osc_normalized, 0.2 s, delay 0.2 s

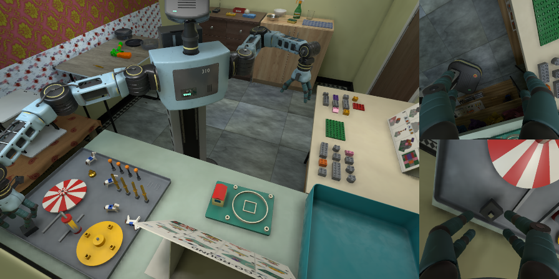R 352 -727 855, 11 -11 -99, 28 96 -7, 50, tips 19 -33 131, 19 33 131, -19 33 131, -19 -33 131. L 168 504 978, 0 -1 -100, 92 39 0, 112, tips 19 66 131, 19 -66 131, -19 -66 131, -19 66 131. Base. Camera 916 -256 1575, -68 27 -69, 36 93 1

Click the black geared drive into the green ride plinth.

[0.002, 0.004, -0.089, -0.002, -0.005, 0.001, 0.41, 0.000, 0.024, -0.002, 0.000, -0.032, -0.005, 0.000, -0.032, -0.005, 0.000, 0.032, -0.005, 0.000, 0.000, 0.000, 0.000, 0.000, 0.000, -1.00, 0.000, 0.000, 0.000, 0.000, 0.000, 0.000, 0.000, 0.000, 0.000, 0.000, 0.000, 0.000, 0.000, 0.000, 0.000]
